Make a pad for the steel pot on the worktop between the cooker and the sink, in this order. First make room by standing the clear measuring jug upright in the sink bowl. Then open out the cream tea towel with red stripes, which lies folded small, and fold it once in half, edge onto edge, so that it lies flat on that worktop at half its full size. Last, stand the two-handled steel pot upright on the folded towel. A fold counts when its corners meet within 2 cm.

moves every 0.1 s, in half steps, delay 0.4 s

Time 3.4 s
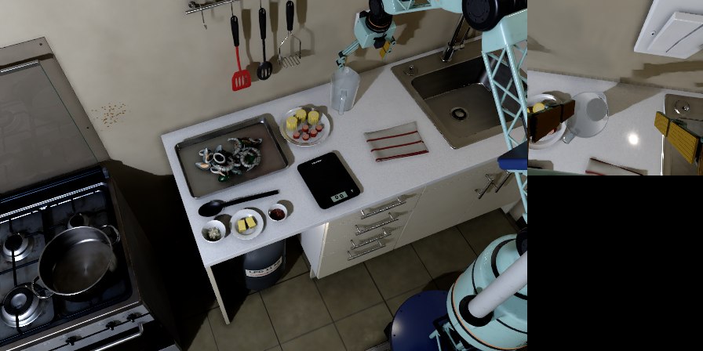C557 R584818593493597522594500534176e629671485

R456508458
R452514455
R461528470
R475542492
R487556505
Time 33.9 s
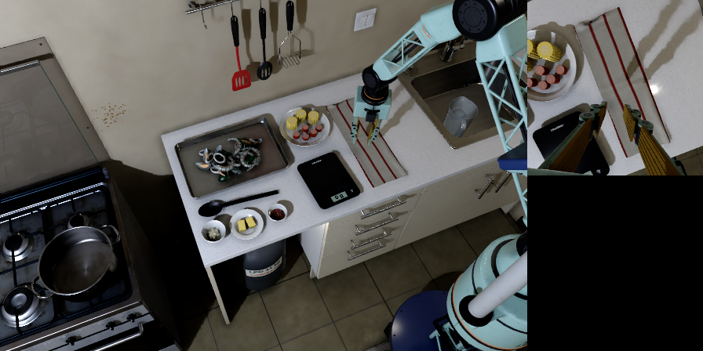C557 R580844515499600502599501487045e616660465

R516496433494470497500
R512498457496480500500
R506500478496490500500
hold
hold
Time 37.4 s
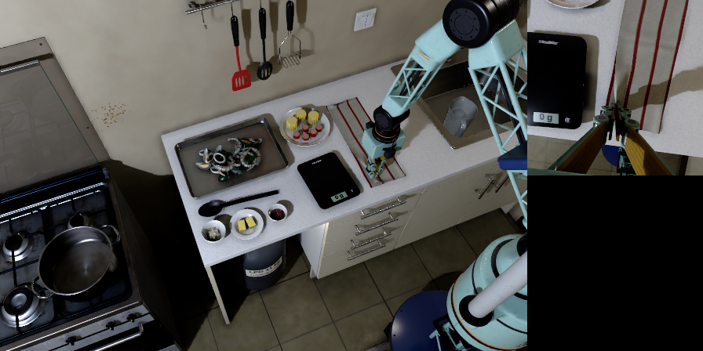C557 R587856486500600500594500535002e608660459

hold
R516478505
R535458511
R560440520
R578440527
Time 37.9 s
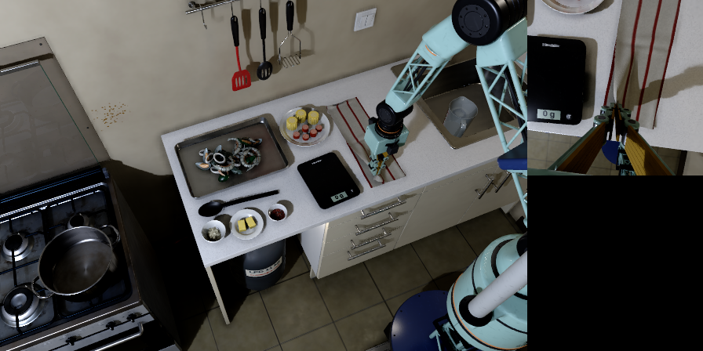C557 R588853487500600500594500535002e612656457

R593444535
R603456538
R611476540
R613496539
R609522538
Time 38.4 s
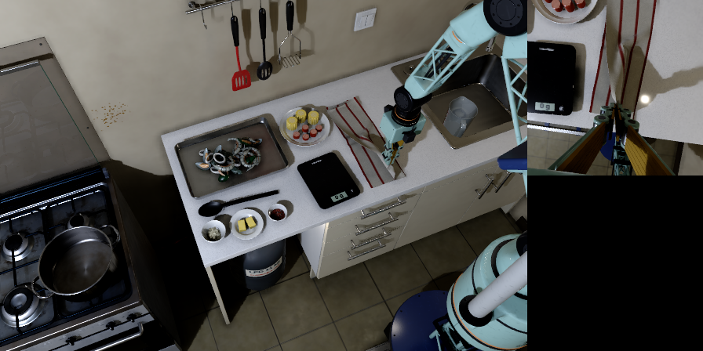C557 R602840492498600500594501535002e625648454

R603540538
R591554533
R576558527
R556558521
R543556516
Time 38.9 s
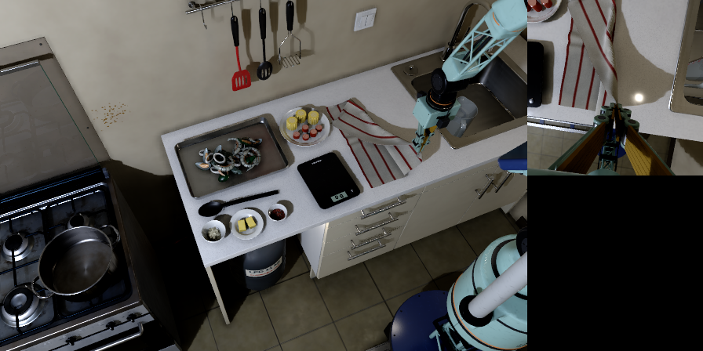C557 R631838502498600499594503535002e646644458

R535548511
R529542511
R525534508
R523528508500500498518
R514516505
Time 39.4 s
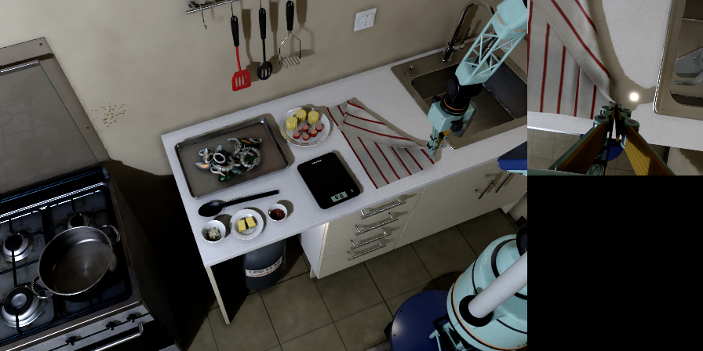C557 R647853508499600499594501535002e655654475

R508504503
R519498508
R537500513
R547500518
R545492516
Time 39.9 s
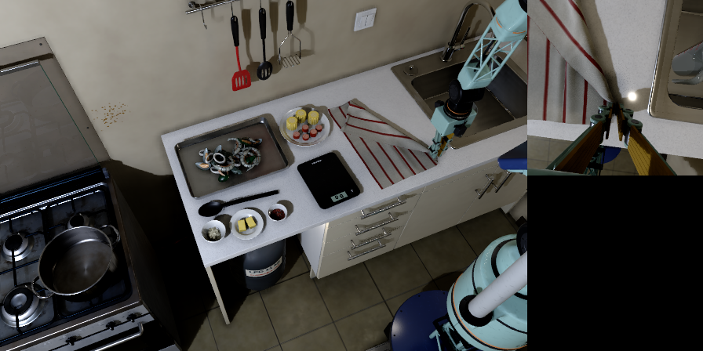C557 R653860510500600499594500535017e658660483

R531468513
R511446511502498498504
R470444517502490498500
R433458532500480498507
R410472540498476498500
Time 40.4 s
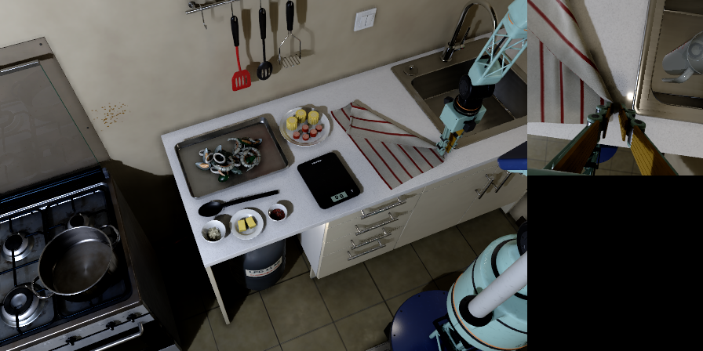C557 R662859513500600499594501535020e665660484

R404476539498474500504
R404482541500472502500
R402484543500472502505
R402482543502474502500
R402482543502474504504
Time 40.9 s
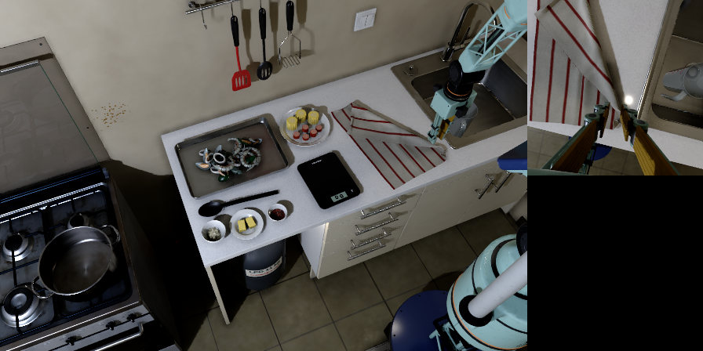C557 R649846521501600500588499548031e659653475

R402482541502474504500
R402482541502472504504
R402482541502472504500
R406484541500474504503
R412486538500476502500
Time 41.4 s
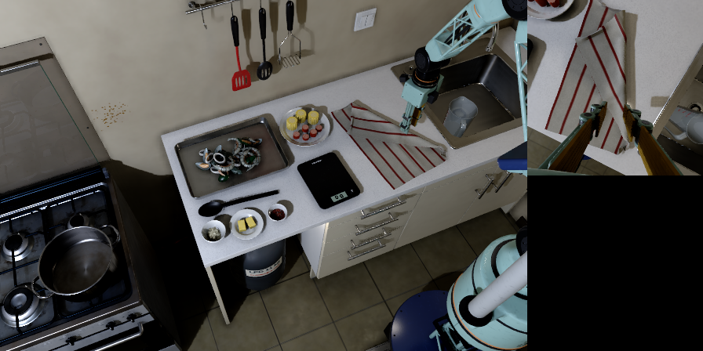C557 R626841531502600500575499566041e644656474

R423488533502480502500
R443490525504486504500
R462492515502490504500
R481496508502494504500
hold
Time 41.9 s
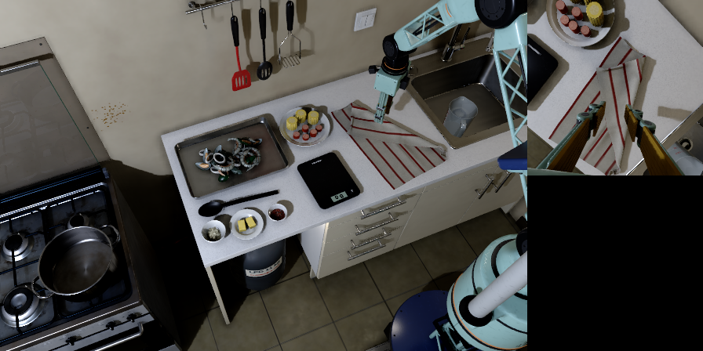C557 R601837541502600499556500583048e631661475

hold
hold
R491520491500492500495
R480540480500482500483
R467558471500476500500
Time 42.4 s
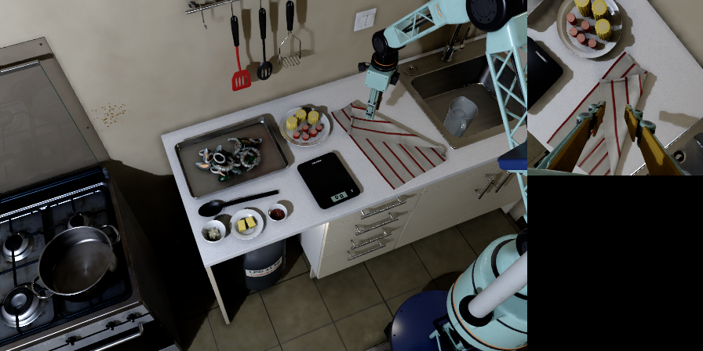C557 R592835545501600500549500587048e627663475

R463562466500472500482
R471558471500476500500
R480554482502482502500
R491542491502490502500
R495538493500496502500
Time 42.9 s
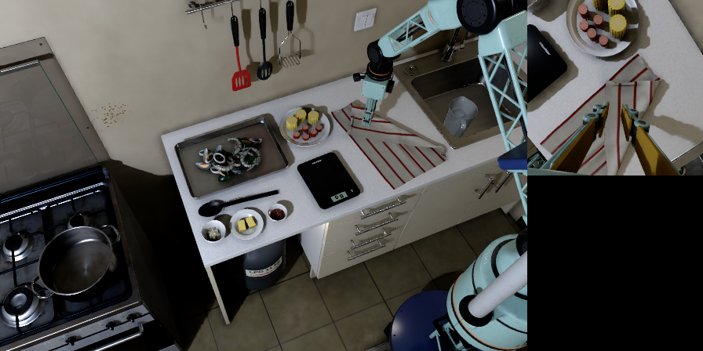C557 R587844541501600500537500593027e623666477

R496534498
R500530498
R500518500
hold
R500504500
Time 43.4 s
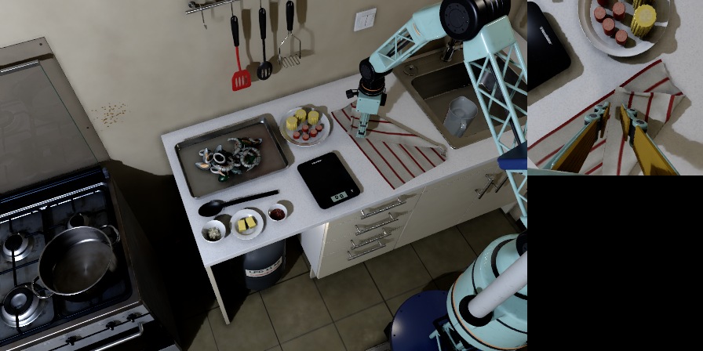C557 R583857537501600500525500597026e616673480

hold
hold
R500504500500500500490
R500504500500500500490
R500504500500500500490
R500504500498500500490
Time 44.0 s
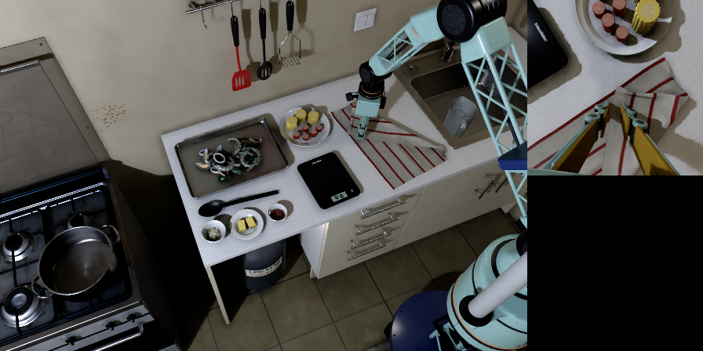C557 R583860537500600500525500597026e615676482

R500502498498500500492
R500502500500500500492
R500500500500500500495
hold
hold
hold
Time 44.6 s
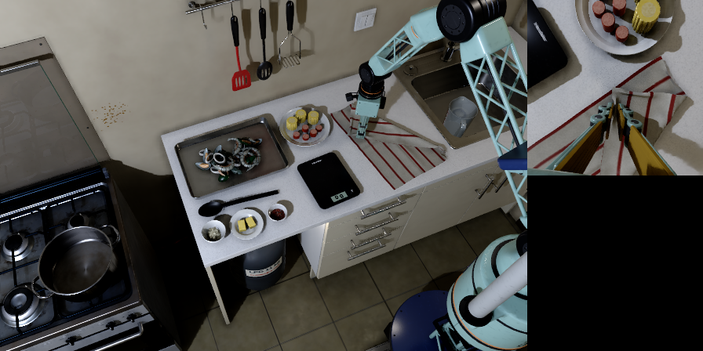C557 R583860537500600500525500597006e614676482

R502494502
R504480504
R507468509
R507464511
R507472509
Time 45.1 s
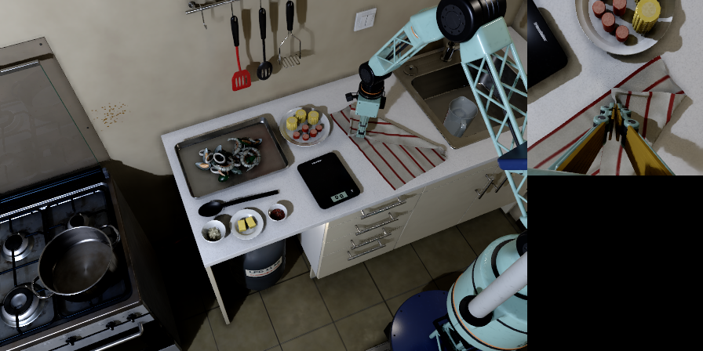C557 R583860537500600500525500597002e614676482

hold
hold
hold
hold
R509484515500506500500
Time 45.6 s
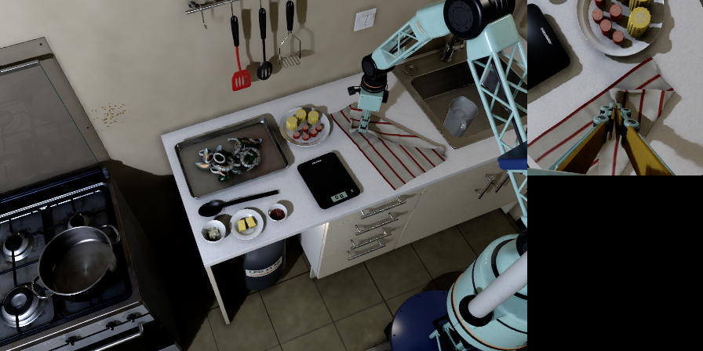C557 R584853539500600500525500597002e618672480

R521468532500514500500
R536456550500524502500
R546458565500530500500
R555462577500536500500
R559470584500540498500
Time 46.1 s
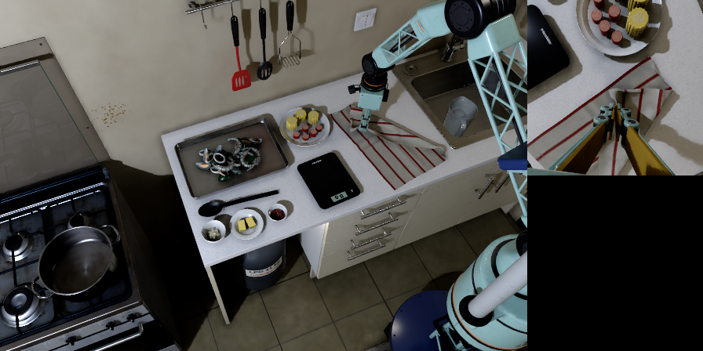C557 R585852540500600500527500596002e618671480

R560484586500544498500
R562500586502546498500
R562518586502548498500
R559532582504548498500
R549544573504540498500
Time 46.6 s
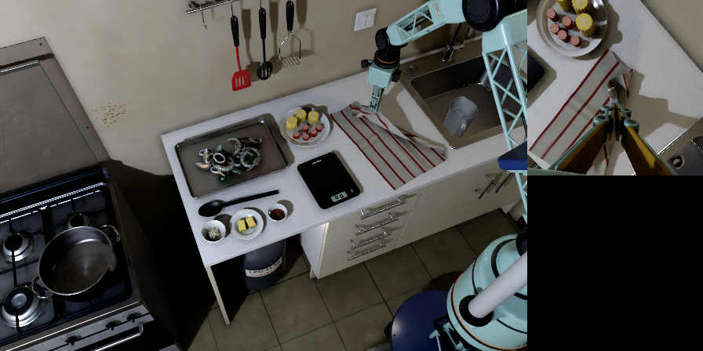C557 R597841558499600499554501584002e630670484

R543546560504530498500
R532546547506520499500
R525544536506512499500
R518538526
R516534522
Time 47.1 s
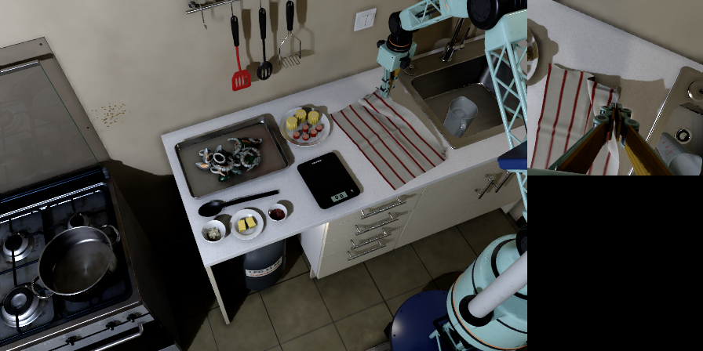C557 R612846579500600498583502555002e639682498

R514532519502500500500
R512528517502500500518
R507512511
R504500504
R517498510
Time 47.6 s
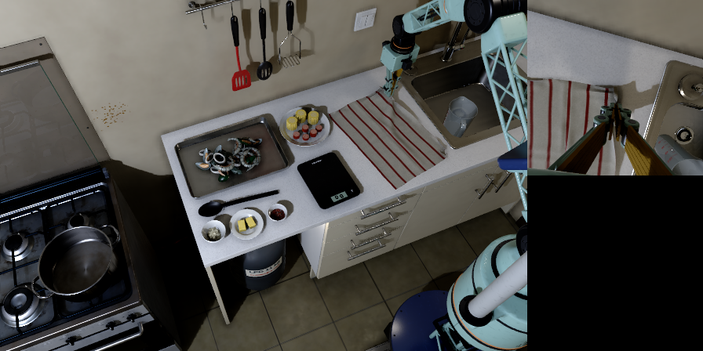C557 R619856589500600499589500547002e642691506

R536500519
R546496524
R546488520
R531460507500504500500
R519436488500510500503
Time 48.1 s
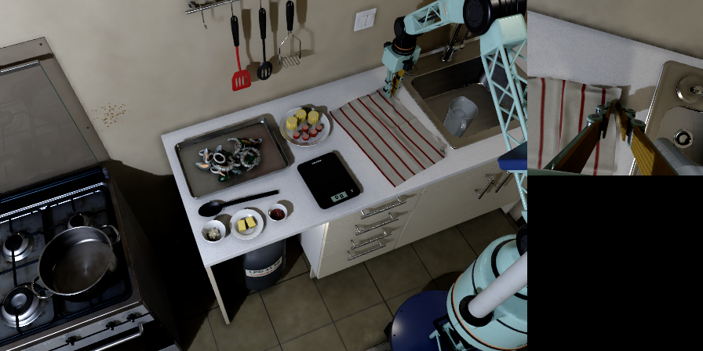C557 R622859592500600500588500547020e644694508

R515438447500528498500
R518458409500548498506
R520472389498558500500
R520472387498558500503
R520476389496558500500
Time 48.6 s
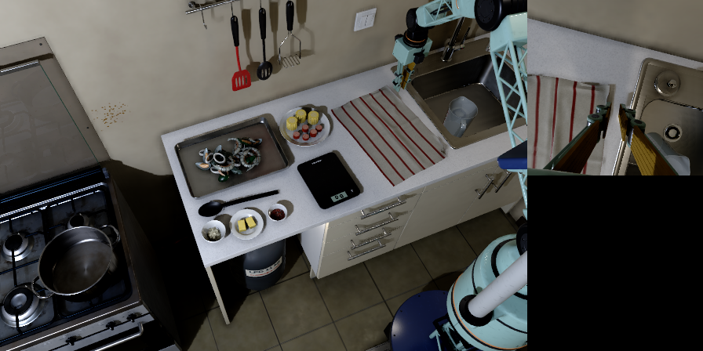C557 R632852595499600500590501543020e651690507

R519476387494556499500
R521474385494556499500
R520476387494558499505
R519476387494558499500
R519476387494558499503
